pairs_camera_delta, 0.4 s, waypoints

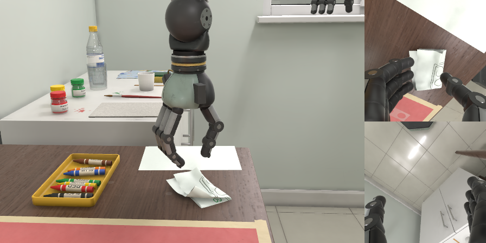R 424 -315 1042, 2 96 29, -76 21 -62, 126, tips 0 -75 145, 23 74 147, 0 74 147, -23 74 147. L 12 54 686, 1 96 29, 92 -12 37, 43, tips 0 34 145, 23 -26 147, 0 -27 147, -23 -26 147. Camera 1088, -1 -96 -29

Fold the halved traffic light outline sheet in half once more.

R: position x=+0 y=+0 z=-1 rotation rx=+0.0 ry=+0.0 rz=+0.1 | L: position x=+20 y=-5 z=-9 rotation rx=+0.0 ry=+0.0 rz=-0.1 grip=+32 thumb thumb_x=+0 thumb_y=+13 thumb_z=+0 index index_x=+0 index_y=-19 index_z=+0 middle middle_x=+0 middle_y=-19 middle_z=-1 ring ring_x=+0 ring_y=-19 ring_z=+0
